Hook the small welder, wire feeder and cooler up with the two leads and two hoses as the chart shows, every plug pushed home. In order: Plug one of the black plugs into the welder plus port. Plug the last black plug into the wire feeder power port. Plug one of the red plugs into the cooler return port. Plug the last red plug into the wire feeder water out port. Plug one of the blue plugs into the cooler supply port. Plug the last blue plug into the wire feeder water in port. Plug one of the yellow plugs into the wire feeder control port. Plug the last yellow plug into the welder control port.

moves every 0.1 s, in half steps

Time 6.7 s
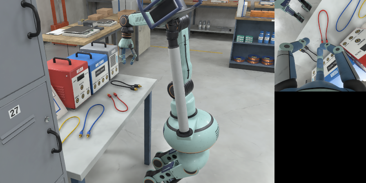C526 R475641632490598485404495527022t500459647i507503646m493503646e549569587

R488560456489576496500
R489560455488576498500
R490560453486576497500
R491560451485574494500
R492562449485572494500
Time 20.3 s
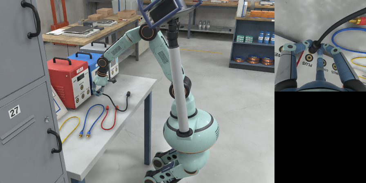C526 R430693627475596510460500408012t500469646i504501646m495502647e513582601

R487500502500496500500
R473502503
R468502505500496500500
R470502504500496500500
R483500502
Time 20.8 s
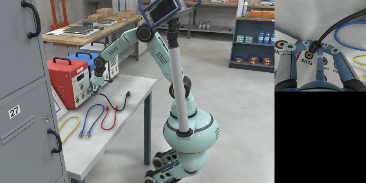C526 R423693628475596510463500407012t500469646i504501646m495502647e508584602

R494500499500498500500
hold
R500500500
hold
R501496503
R501492503
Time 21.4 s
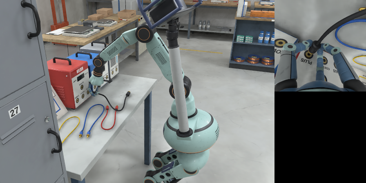C526 R423693628475596509463500407012t500469646i504501646m495502647e508585602

R498492503
R496496503
R495500502
R494500503
R491500504
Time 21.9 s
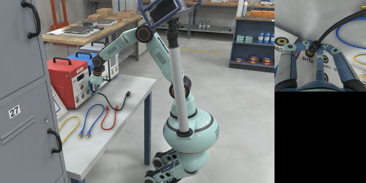C526 R422692629475596509463500407012t500469646i504501646m495502647e508585602

R491500504
R494500503
hold
hold
R497502501507500513500
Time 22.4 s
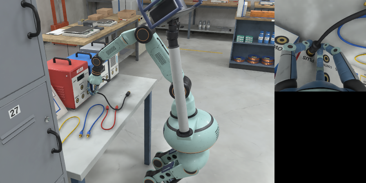C526 R420692630475596509463500407012t500469646i504501647m495502647e507586603

R496504503511500522500
R491502504506500517500
R483500506
R479500509
R479498509
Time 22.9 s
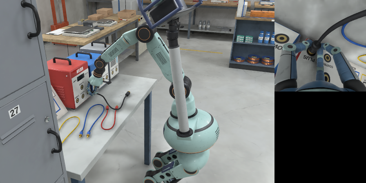C526 R418693631466593513463500407012t500469646i505501647m496502647e508585602

R474496510
R470496513
R474498510
R484496507m533479462
R492496502i458481458m532479464
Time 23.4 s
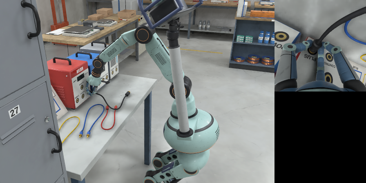C526 R416693631466593514462500407012t500469645i508500648m500502645e506586603

R500496500
R506496497t500530485
R509498496
R509498496m533479463
hold
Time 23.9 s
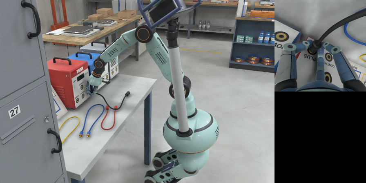C526 R417693631464592514463500407011t500469645i507500648m499502645e508585602

hold
Rt500490500i489498493m502497497
Rt500481499i498503498m496501500
R508498498t500478499
Rt500487499
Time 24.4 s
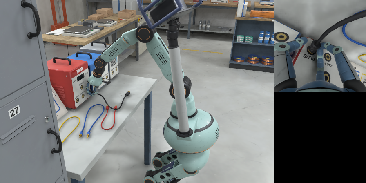C526 R418693631465592514463500407028t500450645i507503647m494504646e508585602

Rt500503501
Rt500509502
Rt500509502
hold
hold
hold
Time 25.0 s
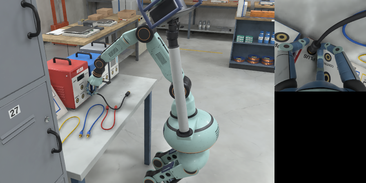C526 R418693631465593514463500407022t500459647i507504647m493504646e508585602

hold
R512480491
R527460481500504500500
R549454470496516500500
R569458467491532500500
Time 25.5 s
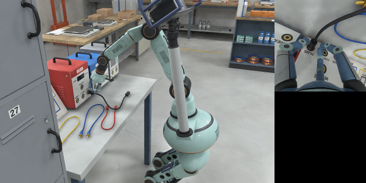C526 R425685626466593515456498410022t500459647i507503646m493504646e515580599

R585474488490550497500
R589488513491562495500
R584500531493568496500
R578504537495572497500
R576506540497574498500
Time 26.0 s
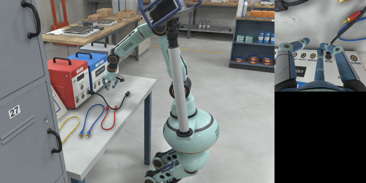C526 R448683631479595525413493451022t500459647i507503646m493504646e529574596

R572506543500574500500
R573510546503572499500
R570516546505568498500
R562526541506558497500
R552534534506548494500
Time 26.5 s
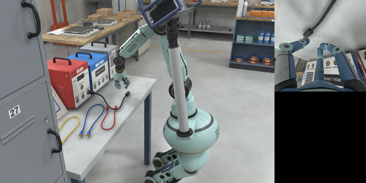C526 R467687643498594535401494509022t500459647i507503646m493504646e531573596

R533538523503530495500
R516536512501516494500
R506522506500508496500
hold
hold
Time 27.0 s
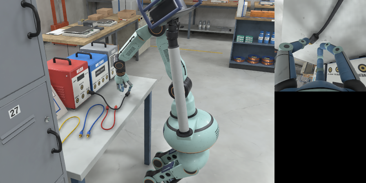C526 R471694646505593535402498521022t500459647i507503646m493504646e525575599

hold
R503514511500506500500
R507530520500514500500
R508538523500518500500
R506538517502516501500
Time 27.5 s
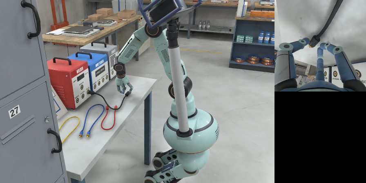C526 R472700650509593535405498531022t500459647i507503646m493504646e521578602

R504532509502510501500
R503526504
hold
R500504500
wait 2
Rt500505500i496499500m503498501
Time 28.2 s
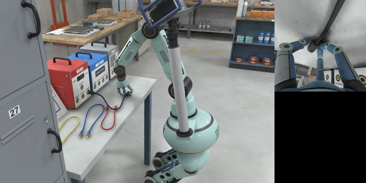C526 R472704651510593535406497534022t500459647i507503646m493504646e517580604

R500502500
Rt500505500
Rt500505500
Rt500505500
Rt500506498i491495494m512495493
Rt500519493i476487481m527486479
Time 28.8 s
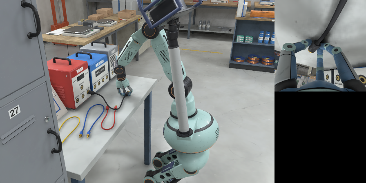C526 R472704650510593535406497533016t500465647i505503647m493503648e517580604

R500498500t500529487i466481467m537480465
R496480500500498500500t500523491i471484475m531484473
R488462498497492501500t500523491m531484474
R475454495494470503500i471485475
R463454493489446503500
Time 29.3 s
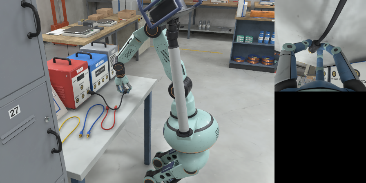C526 R469698650505594534403497524013t500467646i505501646m495501647e522577602

R457462492490432501500t500525490i469484473m532483471
R452472491490426501500
R452480491495424502500
R451488493497424501500t500528487i467482468m535481466
R451494493502424501500t500531485i464481463m538480461
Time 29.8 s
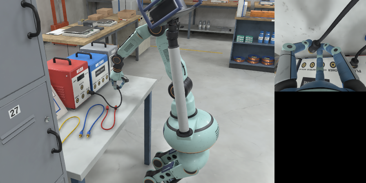C526 R456691647485596523409496458013t500467646i504501646m495501647e525576601

R448500491503422502500t500532485i463480461m539479459
R447506493507424504500t500532485
R445510496509428505500
R441510503509444505500
R442510509507462504500
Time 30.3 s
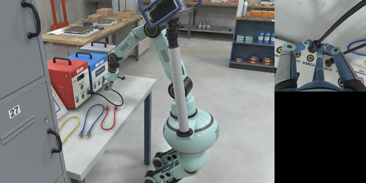C526 R441692646470594514453499412012t500468645i504501646m495501647e519579604

R453506510505480503500
R466502511
R483500506t500529487i465481465m537480463
R495500502500500500500t500523491i470484474m532483472
Rt500522491i472484475m531484473
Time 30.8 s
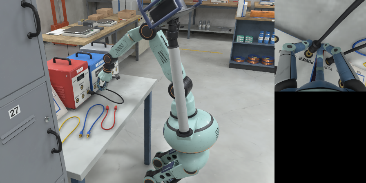C526 R433693648468594514461500408012t500468645i504502646m495501647e514582607

hold
R500498500i471484475
R494498503500498500500
R489496508500496500500
R486498508500496500500
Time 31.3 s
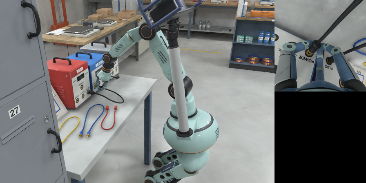C526 R431692649467594513463500407013t500468645i504502646m495502647e514583607

R487500507
R488498505t500524491i470483473m533483471
R488498505t500527488i467482468m535481466
Rt500530486i464480463m538480461
Rt500532485i463480461m539479459
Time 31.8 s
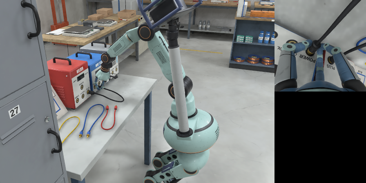C526 R429693650468594513463500407012t500468645i504501646m495502647e512584608

hold
hold
R496500503502500505500
R494500503504500509500
R489500508504500509500
R482500508
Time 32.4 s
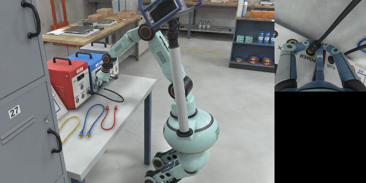C526 R428693650463592515463500407012t500468645i504501646m495502647e512584608

R479498509
R478496511
R473498512502498501500
R470498513
hold
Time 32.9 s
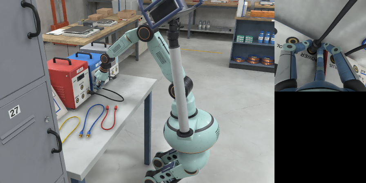C526 R425693652464592514462500407012t500468645i506501647m497502646e510585609

Ri461480460
R487500507
R496500503
R503500499
R505500498
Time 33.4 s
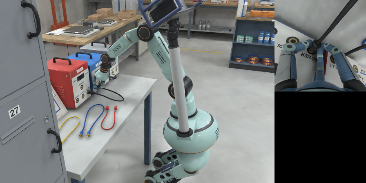C526 R426693651463592515463500407012t500468645i506501647m497502647e511585609

R505500498
R505500498
hold
hold
Rt500491500i492497494m508496493
Rt500485500i500502499m498502499
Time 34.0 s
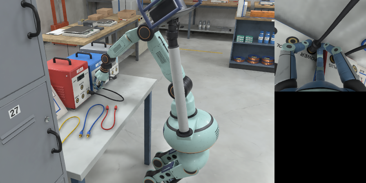C526 R426693651463592515464500407015t500465645i506501646m495502647e511584608

Rt500482499
Rt500490500
Rt500503501
Rt500508501
Rt500508501
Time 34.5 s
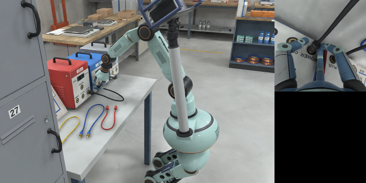C526 R426693651463592515463500407023t500458646i507504646m493504647e512584608

hold
hold
hold
hold
R513480489
R530462475497506501500
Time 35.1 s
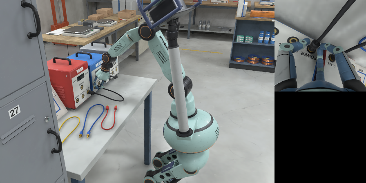C526 R428690650463592515463500407021t500461646i507504646m493504647e513583607

R544456454489522499500
R551464437484540496500
R549476429481554494500
R546486427481560494500
R541492427483562493500
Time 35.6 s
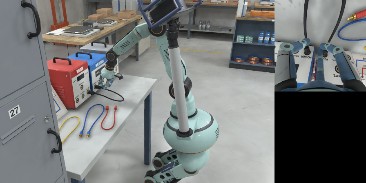C526 R442683632473595515427490432021t500461646i507504646m493504647e526575598

R537498427487562490500
R534502427491562492500
R532506426494562494500
R531512428498558495500
R529518427503554495500
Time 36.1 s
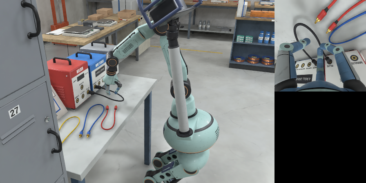C526 R451684613488597522402492482021t500461646i507504646m493504647e530573594

R527526431506544494500
R525534439507536495500
R518540460506526494500
R510540478504514493500
R505526491502506497500
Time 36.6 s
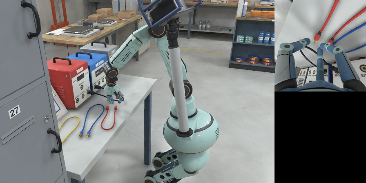C526 R456694601499595530400497506021t500461646i507504646m493504647e522576590

hold
hold
hold
R499526502498498499500
R498550503498494499500
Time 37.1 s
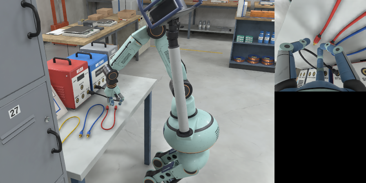C526 R457698601499596529400497506021t500461646i507504646m493504647e520577590

R498550503
R499538502
R500522500
hold
hold
R500502500t500504500i497498501m504498500
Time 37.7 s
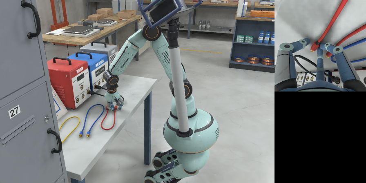C526 R456704602499596529400498504021t500461646i507504646m493504647e514579590

hold
R500504500
Rt500504501
Rt500504500
Rt500505500
Rt500506499
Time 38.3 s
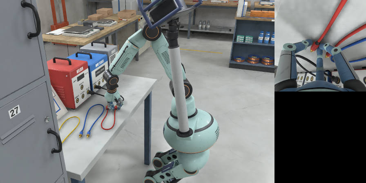C526 R456704602499596529400497504015t500467647i505502647m492503648e514579590

R502500501t500505500
R501482503t500505500
R500458504t500505498i491495494m512495493
R501426507t500517492i476487481m526486480
R499402511t500523489i469483473m532483472
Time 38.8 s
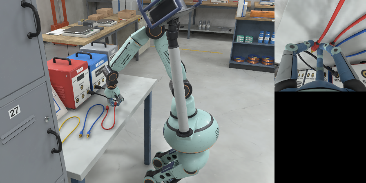C526 R456695602499596529400497504010t500472646i505501647m494502647e521576591

R497386517t500524489i469483472m533483471
R498378524t500526487i466482467m535482467
R498376529t500529485i464481463m537481462
R497376530501498503500t500530484i463480460m538480460
R497378537500496512500
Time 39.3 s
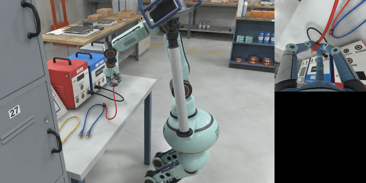C526 R456663609497596529400496503008t500474645i504501646m495501647e538571592

R501382547500492521500
R504388558501490523500
R505394565503488523500
R503402573507486520500
R504410583511486518500
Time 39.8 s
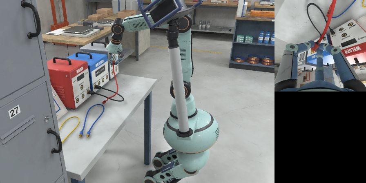C526 R456633625475593528403476493008t500474645i504501646m495501647e556569589

R508422592515486513500
R509434599518486508500
R510450604520486502500
R513464608520484497500
R516480614517484494500
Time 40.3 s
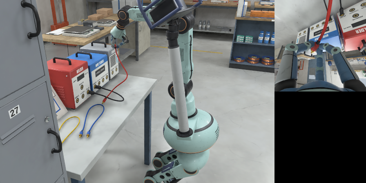C526 R458616652465586537407473475008t500474645i504500646m495501647e555569584

R519494618518482489500
R519512618517480486500
R518530611513478485500
R519552605510476483500
R518570599506472481500
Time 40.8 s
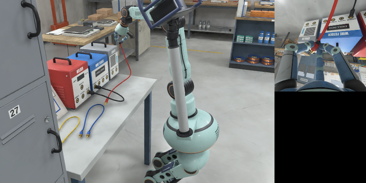C526 R463621683468586540412488454008t500474645i504500646m495501647e542570593

R516584587503470479500
R514592574502468480500
R512602564498466483500
R509608558497466485500
R508610551496468486500
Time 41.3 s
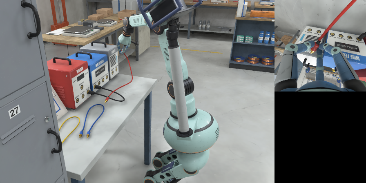C526 R467646702471591530429501429007t500474645i504500646m495500647e531576611

R509612542493468487500
R505616532492468489500
R501620526493470492500t500527486i465482465m537482464
R497616517492472493500t500521490i470485474m531485473
R490604510492476493500t500523489i469483471m533484470
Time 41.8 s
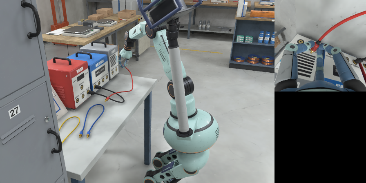C526 R468678710474595516453501412008t500474645i504501646m494500647e523587629

R477582508496482495500t500522489i469484471
R466558511498488499500t500520491i471485475m530485474
R465532513500494500500
R470514513
R481504505t500522490i470484473m532484472
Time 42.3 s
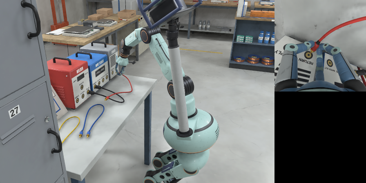C526 R460692713475596511462500408008t500474645i504501646m494500647e516597638

R495500502t500525487i467483468m535483467
Rt500528485i464481463m537481462
Rt500529484i463480461m539481460
R499500502
R494502503500498500500
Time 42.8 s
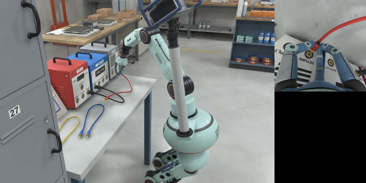C526 R459692714474596511462500408007t500475645i503501646m494500647e516597638

R490502506
R486504508
R486504508
R487502507
R490500506
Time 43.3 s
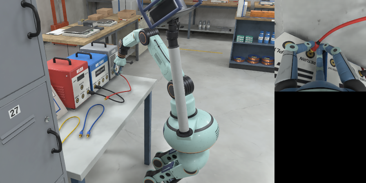C526 R456693715474596510462500407007t500475645i503501646m494500647e514600640

R491498504
R492500502
R492500502
R491498504
R493496505
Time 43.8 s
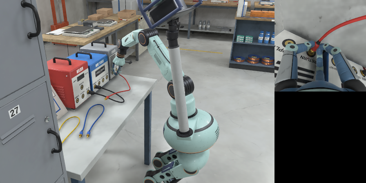C526 R454693716474596510462500407007t500475645i504501646m495501647e513601641

R495494504
hold
hold
R496498503
hold
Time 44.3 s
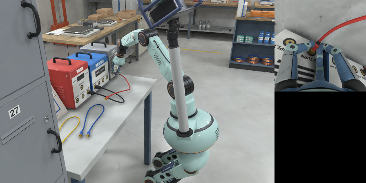C526 R454692716475596510462500407007t500475645i504501646m495501647e513601641

R496498503503500504500
R496498503509498521500
R496498503515498534500
R495496504511500525500
R489496508506502510500
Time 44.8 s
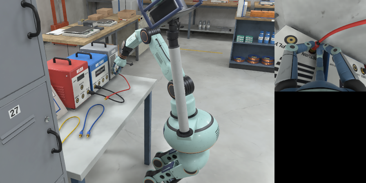C526 R453692716459590516463500407007t500475644i504501646m495501647e516597638

R483498509
R481498510
R478500511t500527486i462480460m537480460
R480500512
R481500510
